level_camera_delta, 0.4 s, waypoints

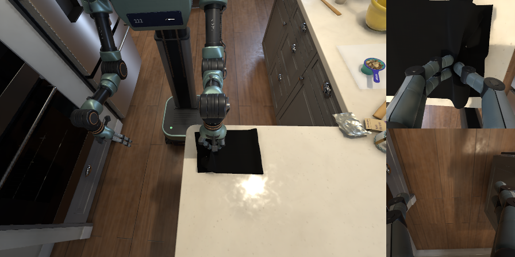R -459 758 345, 0 100 0, 100 0 -6, 126, tips 0 -75 146, 12 74 147, -12 74 147. L 23 631 257, 1 99 -11, -100 1 4, 0, tips 0 13 146, 12 -3 147, -12 -5 147. Camera 1586, -8 88 47, 100 9 0

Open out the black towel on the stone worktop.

R500500500 L500517500508500500499t500492497i500506497m500506497
